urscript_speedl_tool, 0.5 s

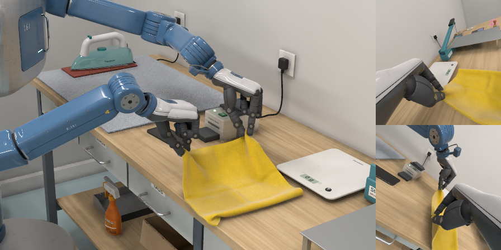R 1 735 1573, 24 96 13, 80 -27 53, 0, tips 20 55 177, 23 77 179, 9 64 89, -14 61 79, -31 59 72. L 194 733 1703, 16 96 -22, -96 21 19, 0, tips 22 -51 177, 24 -73 178, 9 -64 89, -14 -61 80, -31 -59 72. Camera 861, 1 39 92, 100 -2 0

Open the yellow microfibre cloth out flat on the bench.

speedl(in_tool([0.097, -0.031, 0.102, -0.05, 0.05, -0.01]), a=5) # right
rq_move(255) # right
set_thumb([0.000, 0.000, 0.000]) # right
set_index([0.000, 0.000, 0.000]) # right
set_middle([0.000, 0.000, 0.000]) # right
set_ring([0.000, 0.000, 0.000]) # right
set_little([0.000, 0.000, 0.000]) # right
speedl(in_tool([-0.083, 0.084, 0.080, -0.19, -0.20, -0.22]), a=5) # left
rq_move(255) # left
set_thumb([0.000, 0.000, 0.000]) # left
set_index([0.000, 0.000, 0.000]) # left
set_middle([0.000, 0.000, 0.000]) # left
set_ring([0.000, 0.000, 0.000]) # left
set_little([0.000, 0.000, 0.000]) # left
